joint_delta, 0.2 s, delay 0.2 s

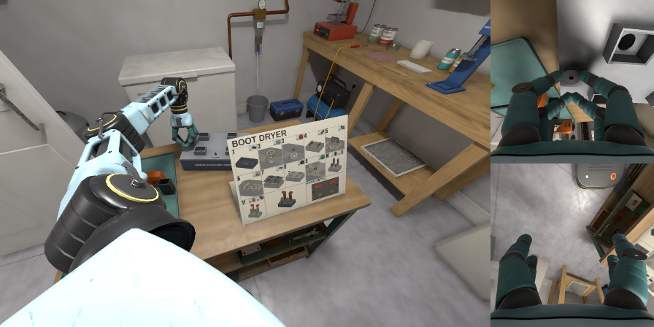R joints -11 131 25 119 -49 79 129, 381 -260 314, 0 0 -100, 0 100 0, 112, tips 19 -66 131, 19 66 131, -19 66 131, -19 -66 131. L joints 36 73 -29 53 -101 103 -71, 364 615 100, -18 -19 -96, 72 -69 0, 21, tips 19 17 130, 19 -20 131, -19 -5 128, -19 5 129. Torso joints 704. Base. Head 42 48. Camera 110 54 603, 50 45 -74, 67 -74 0

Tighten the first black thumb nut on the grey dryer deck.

R499501500499500500500500 L518502467525457506308485t500482493i500532483m500524485r500476484
